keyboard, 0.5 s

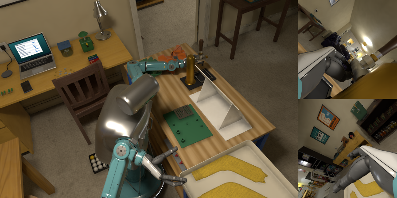R 21 814 407, 98 0 19, 19 29 -94, 96, tips 15 -12 123, 21 106 124, 4 106 125. L 256 1059 1299, 78 -16 -60, -61 0 -79, 10, tips 15 -29 124, 16 -63 125, 6 -44 63. Base. Camera 1223, -8 73 68, 99 11 0

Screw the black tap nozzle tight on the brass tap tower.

L> d1 s1 e10 z7 thumb 0 4 0 index -1 -4 0 middle 0 2 8
